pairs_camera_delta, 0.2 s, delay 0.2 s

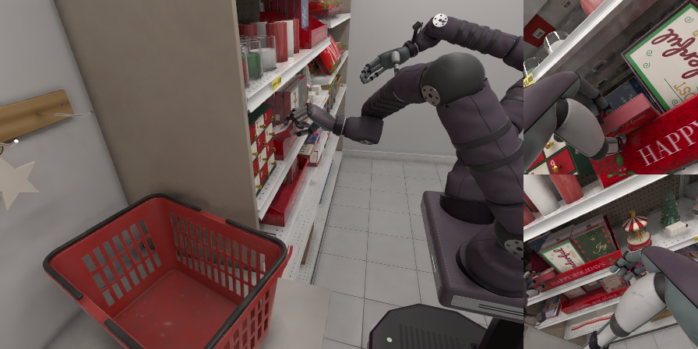R 446 -371 1114, -49 84 -24, -70 -21 68, 114, tips 15 -24 137, 21 109 141, 4 109 141, -13 110 136, -28 111 118. L 96 -158 988, -80 31 51, 50 82 29, 11, tips 15 -22 140, 15 -60 141, 7 -35 80, -9 -32 71, -22 -32 62. Camera 694, -8 -87 -49

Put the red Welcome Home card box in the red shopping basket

L: position x=+1 y=-3 z=-3 grip=-11 thumb thumb_x=+3 thumb_y=-37 thumb_z=-13 index index_x=+5 index_y=+36 index_z=-20 middle middle_x=+0 middle_y=+0 middle_z=-6 ring ring_x=+0 ring_y=+0 ring_z=-5 little little_x=+0 little_y=+0 little_z=-3
